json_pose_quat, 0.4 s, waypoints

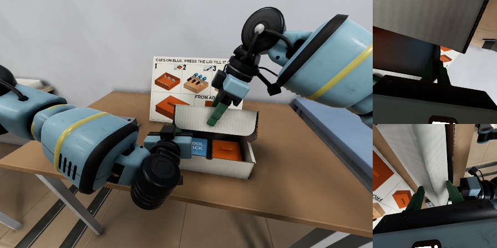R 588 1 972, 0 38 -93, -100 0 0, 55. L 580 106 922, 98 6 -16, -7 100 -6, 12. Base. Head 10 35. Camera 245 15 1175, 81 14 -57, 17 -98 0
{"right": {"position": [0.588, 0.001, 0.972], "rotation": [0.138, -0.694, 0.694, 0.135], "gripper": 0.055}, "left": {"position": [0.580, 0.106, 0.922], "rotation": [0.647, -0.046, 0.761, 0.001], "gripper": 0.012}, "base": [0.000, 0.000, 0.000], "head": [0.175, 0.609]}

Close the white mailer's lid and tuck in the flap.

{"right": {"position": [0.588, 0.002, 0.969], "rotation": [0.135, -0.692, 0.696, 0.136], "gripper": 0.053}, "left": {"position": [0.540, 0.125, 0.931], "rotation": [0.645, -0.081, 0.759, 0.036]}, "head": [0.174, 0.610]}
